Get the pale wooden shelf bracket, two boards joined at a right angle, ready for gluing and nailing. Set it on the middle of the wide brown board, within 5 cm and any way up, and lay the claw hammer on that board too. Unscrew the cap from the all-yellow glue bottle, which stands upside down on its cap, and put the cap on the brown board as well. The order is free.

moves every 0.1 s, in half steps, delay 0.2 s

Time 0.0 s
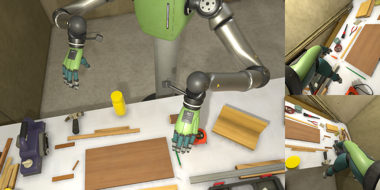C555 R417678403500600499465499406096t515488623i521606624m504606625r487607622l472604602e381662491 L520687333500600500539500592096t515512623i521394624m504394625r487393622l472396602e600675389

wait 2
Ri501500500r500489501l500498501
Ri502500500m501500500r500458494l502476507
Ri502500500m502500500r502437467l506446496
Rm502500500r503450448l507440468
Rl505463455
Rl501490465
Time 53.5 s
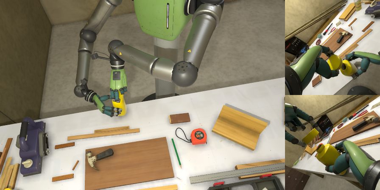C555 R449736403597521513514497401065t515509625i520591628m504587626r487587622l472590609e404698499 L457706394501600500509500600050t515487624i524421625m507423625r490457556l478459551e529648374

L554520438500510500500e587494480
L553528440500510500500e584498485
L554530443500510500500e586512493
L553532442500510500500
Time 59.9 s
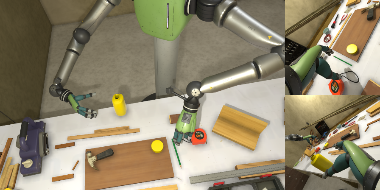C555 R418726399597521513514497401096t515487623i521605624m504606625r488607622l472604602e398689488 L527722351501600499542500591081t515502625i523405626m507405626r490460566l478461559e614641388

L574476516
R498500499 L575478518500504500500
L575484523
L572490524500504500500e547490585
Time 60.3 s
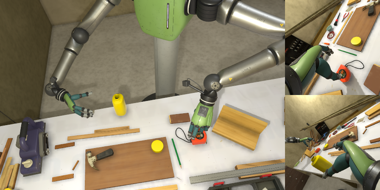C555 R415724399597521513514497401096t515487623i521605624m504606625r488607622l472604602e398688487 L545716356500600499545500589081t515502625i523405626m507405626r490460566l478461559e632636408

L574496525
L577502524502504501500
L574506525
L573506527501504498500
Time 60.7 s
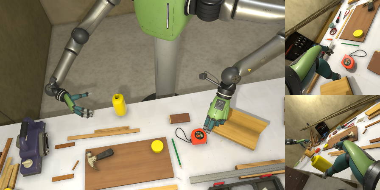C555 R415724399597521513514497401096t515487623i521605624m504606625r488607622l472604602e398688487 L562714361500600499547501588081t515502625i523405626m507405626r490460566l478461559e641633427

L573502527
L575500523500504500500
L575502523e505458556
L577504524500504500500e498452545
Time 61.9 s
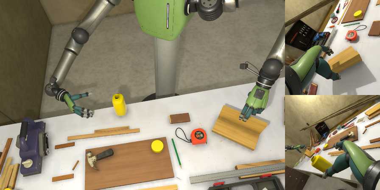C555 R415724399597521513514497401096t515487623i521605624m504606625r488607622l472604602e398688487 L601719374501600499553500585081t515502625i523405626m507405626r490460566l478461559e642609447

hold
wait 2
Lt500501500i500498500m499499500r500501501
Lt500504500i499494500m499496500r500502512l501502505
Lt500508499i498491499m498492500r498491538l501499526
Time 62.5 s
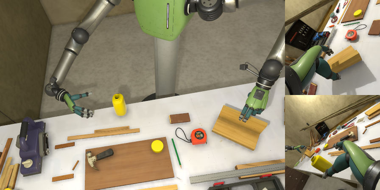C555 R415724399597521513514497401096t515487623i521605624m504606625r488607622l472604602e398688487 L601719374501600499553500585082t515502625i524405626m507405626r490460567l478461559e642610447

Lt500509499i498492499m498490500r497460552l497476546
Lr496436539l492441538
Lr499451517l492439514
Lr501476501l496464497
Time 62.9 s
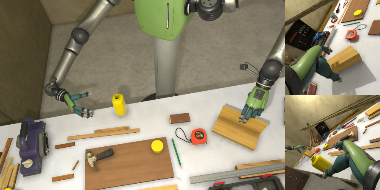C555 R415724399597521513514497401096t515487623i521605624m504606625r488607622l472604602e398688487 L601719374501600499553500585096t515512623i521395625m504395626r487424622l475436608e642610447

Lr501488498l500487495
hold
Ll501496498
hold
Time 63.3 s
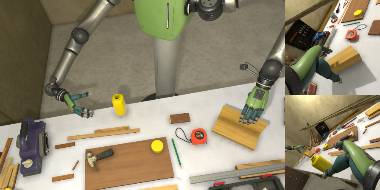C555 R415724399597521513514497401096t515487623i521605624m504606625r488607622l472604602e398688487 L601719374501600499553500585096t515512623i521396625m504394626r488394622l472398604e642610447

Ll500498499
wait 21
L500504500t500496501i500501500r500501500l500501500
L500512500t500488502i500506501m500506500r500507500l500505503
L501522498t500483501i500511500m500511499r500512500l500508504
L501528498m500511500r500511500
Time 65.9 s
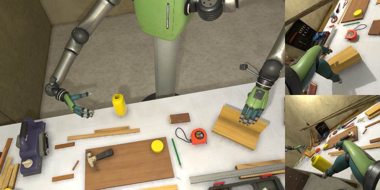C555 R415724399597521513514497401096t515487623i521605624m504606625r488607622l472604602e398688487 L601720374501600499553500585096t515511623i521397625m504394626r488393622l472396602e642611447

L501532498t500490500i500504498m500512500r500511500l500507503
L499532497t500489500i500506499m500512500r500512500l500507503
L499532497t500493500i500511500m500512500r500511500l500511503
L500530500t500494500i500512500m500510500r500510500
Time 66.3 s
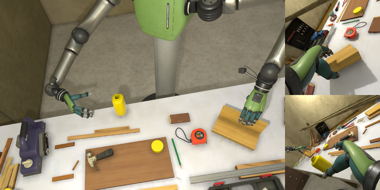C555 R415724399597521513514497401096t515487623i521605624m504606625r488607622l472604602e398688487 L601727374500600499553500585068t515493624i521409625m504410625r488409622l472406607e644620447

L499522502t500497500i500505500m500505500r500505500
L499512502t500501500m499500500r500504500l500504499
L500504500t501492499i500504499m500502499l500504499
Lt500499500i500502500m500502500r500501500l501500500
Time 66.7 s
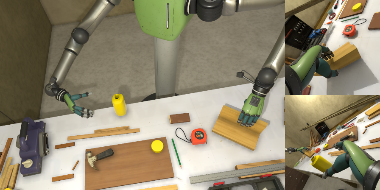C555 R415724399597521513514497401096t515487623i521605624m504606625r488607622l472604602e398688487 L601732374501600499553500585050t515485624i521420625m504421625r488420622l472416610e645625447

Lt500495500i500503500l500501500
Lt500502500i500500501
Lt500499500i500502500m500502500r500503500l500502500
Lt500496500i500505500m500505500r500505500l500505500
Lt500496500m500505500r500505500l500505500
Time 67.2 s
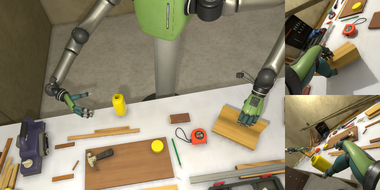C555 R415724399597521513514497401096t515487623i521605624m504606625r488607622l472604602e398688487 L601733374501600499553500585044t515482624i521423626m504422625r488422622l472420609e645625447

Lt500496500i500505500m500505500r500505500l500505500
Lt500496500i500505500m500505500r500506500l500505500
Li500505500m500505500r500506500l500505500
Lt500496500i500505500m500505500r500506500l500505500
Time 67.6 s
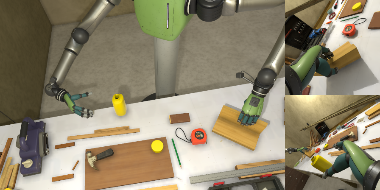C555 R415724399597521513514497401096t515487623i521605624m504606625r488607622l472604602e398688487 L601732374501600499553500585034t515478624i521429625m504428625r488428622l472425609e645625447

Lt500496500i500505500m500505500r500506500l500505500
Lt500496500i500505500m500505500r500506500l500505500
Lt500496500i500505500m500505500r500506500l500505500
Lt500496500i500505500m500505500r500501499l500505500
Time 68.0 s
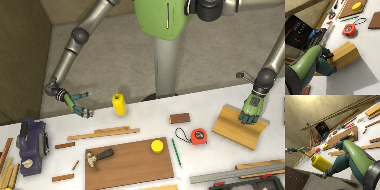C555 R415724399597521513514497401096t515487623i521605624m504606625r488607622l472604602e398688487 L601732374501600499553500585023t515473624i521436625m504435625r488436622l472432609e645625447

Lt500496500i500505500m500505500l501505500
Lt500495500i500502500m500505500l501505500
Lt501486496i499508497m500504498r500501500l500505500
Lt503471488i499516493m500507496r500503499l500504500
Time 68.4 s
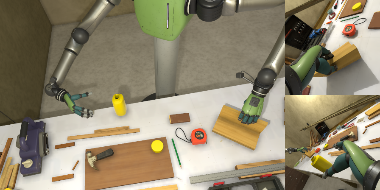C555 R415724399597521513514497401096t515487623i521605624m504606625r488607622l472604602e398688487 L601732373501600499553500585015t515470625i521440626m504440626r488438621l472438609e645625447

Lt505460479i499522490m501511494r500504499
Lt505462480r500504499l501503499
Lt504461480i498523490m501513495l501504499
hold
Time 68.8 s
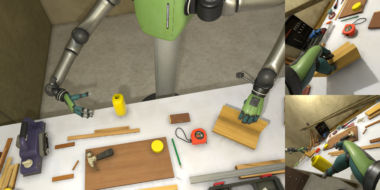C555 R415724399597521513514497401096t515487623i521605624m504606625r488607622l472604602e398688487 L601733374501600499553500585012t516467624i523441625m504440625r487440621l472441610e645625447

Lr501503499l500503499
hold
hold
L502498501
L502492501
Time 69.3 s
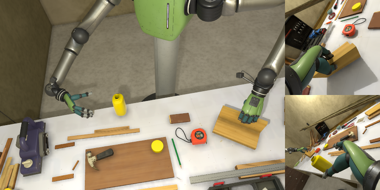C555 R415724399597521513514497401096t515487623i521605624m504606625r488607622l472604602e398688487 L601732374500600499553500585011t516467624i521441625m505441626r488441621l472442609e645625447

L499484502
L497478501
L500472500t502462480i499525488m500512493l502501500
L500464500e495466502
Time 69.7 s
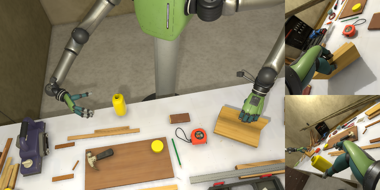C555 R415724399597521513514497401096t515487623i521605624m504606625r488607622l472604602e398688487 L601730374501600499553500585011t517466624i520440626m505441626r488441621l472443609e645624447

L500464500e493464501
L500466500e493464497
L498470499e491466496
L498474499e492470494
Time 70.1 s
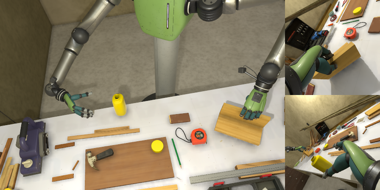C555 R415724399597521513514497401096t515487623i521605624m504606625r488607622l472604602e398688487 L601723374501600500553500585011t517467624i522440626m504441625r488441621l474443609e643615447

L500480500e493478495
L500488500e496488498
Lt501463481l500501499e499496497
hold
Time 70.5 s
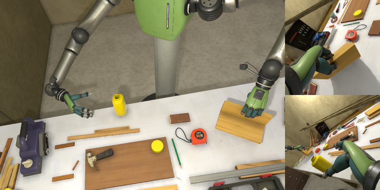C555 R415724399597521513514497401096t515487623i521605624m504606625r488607622l472604602e398688487 L601719374501600500553500585011t518467624i522440626m504441625r488441621l474443609e642610447

hold
L496494500
L494490500
L488482497500498500500
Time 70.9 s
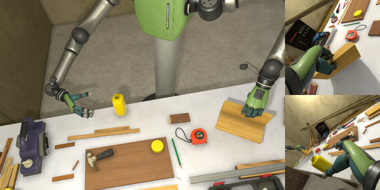C555 R415724399597521513514497401096t515487623i521605624m504606625r488607622l472604602e398688487 L601719374501600500553500585011t517467624i522440626m504441625r488441621l473442609e642610447

L479476493
L465470490500496500500t500463481l501500500
L455470488500494500500e512546522
L447474486497494501500
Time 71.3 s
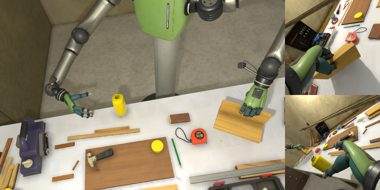C555 R415724399597521513514497401096t515487623i521605624m504606625r488607622l472604602e398688487 L597715373501600500552500585011t517467624i522440626m504441625r488441621l473442609e642611449

L442480484497492501500
L435488484498492499500
L432496482498492499500
L430500481497492501500
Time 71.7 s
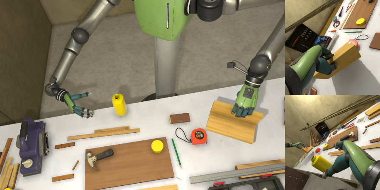C555 R415724399597521513514497401096t515487623i521605624m504606625r488607622l472604602e398688487 L583710369501600499546500589011t517467624i522440626m504441625r488441621l474442609e645624449

L425500482497492501500
L422498480497492501500
L422496480498492499500
L423496481500492500500
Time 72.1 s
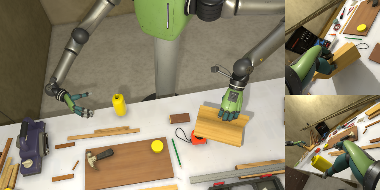C555 R415724399597521513514497401096t515487623i521605624m504606625r488607622l472604602e398688487 L569710365501600498541502591011t517467624i522440626m504441625r488441621l474441609e644631438

L422498480499492502500
L424500479497490501500
L427498482498490499500t499463481i497526488m501513494l499501500
L430498481498492499500
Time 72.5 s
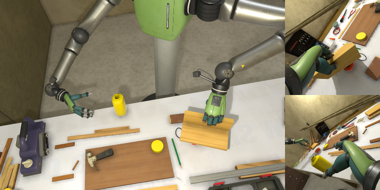C555 R415724399597521513514497401096t515487623i521605624m504606625r488607622l472604602e398688487 L550710360500600497534502594011t517467624i522440626m504441625r488441621l474441609e634636412

L428500476498492499500
L430500475498492499500
L431500478497492501500l501502499e431500432
L433500478497492501500
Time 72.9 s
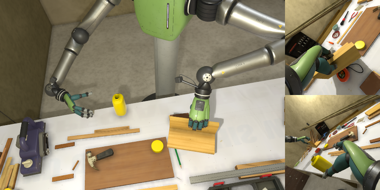C555 R415724399597521513514497401096t515487623i521605624m504606625r488607622l472604602e398688487 L536710356501600497529503596011t516467624i521440626m505440626r488441621l473441609e624637398

L432498476498492499500
L431498479498492499500
L428496481497492501500
L427498482497492501500
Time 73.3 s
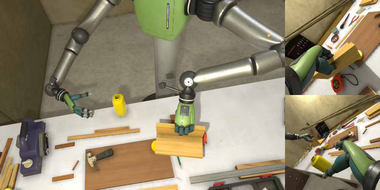C555 R415724399597521513514497401096t515487623i521605624m504606625r488607622l472604602e398688487 L521711351502600496523504597011t516467624i521440626m505441626r488441621l473442609e609638384

L425500482498492499500
L424500479498492499500m499513493l501501500e416502467
L428498476497492501500e420500473
L428498476497492501500e420502479
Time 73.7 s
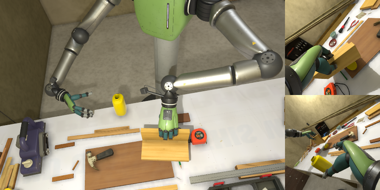C555 R415724399597521513514497401096t515487623i521605624m504606625r488607622l472604602e398688487 L503711346502600495516505599011t516467624i521440626m505441626r488441621l473441609e586640372

L428498481497492501500
L425500482497490501500
L423500481498492499500
L425500482498492499500
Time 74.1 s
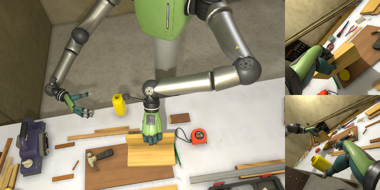C555 R415724399597521513514497401096t515487623i521605624m504606625r488607622l472604602e398688487 L486711341502600494509506599011t516466624i521440626m503441625r488441621l474441609e568641369

L430500481497492501500e422504500
L441508482497492501500
L444516483497494501500
L455522488498494499500t499464482m502514493l499501500
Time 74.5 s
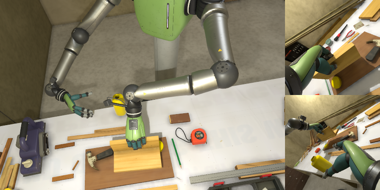C555 R415724399597521513514497401096t515487623i521605624m504606625r488607622l472604602e398688487 L473712337502600493503506600011t516466624i521440626m503441625r488441621l474441609e555643368

L466522492
L478522495497498501500
L489520495
L495516496l500502499
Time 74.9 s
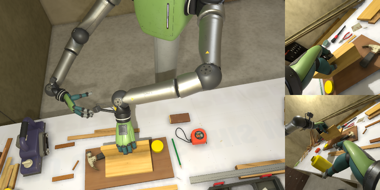C555 R415724399597521513514497401096t515487623i521605624m504606625r488607622l472604602e398688487 L463718335503600493499507600011t516467624i521440626m505441625r488441621l473441609e542648370

L499510497
L500504500
hold
hold
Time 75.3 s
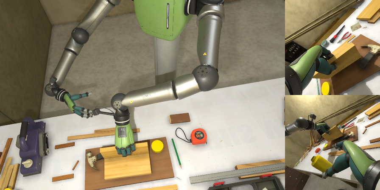C555 R415724399597521513514497401096t515487623i521605624m504606625r488607622l472604602e398688487 L462721334502600492499508600011t516467624i521440626m505441625r488441621l473442609e541649371

hold
L500498500
L500500500
L500506500
L500512500
L500518500e490504502
L498520499
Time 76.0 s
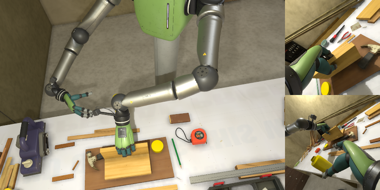C555 R415724399597521513514497401096t515487623i521605624m504606625r488607622l472604602e398688487 L462722334502600492499508600011t516467624i521440626m505441625r488441621l473441609e541650371

L498518499500500500500
L500518500
L500514500i498526487l501501500
L500510500
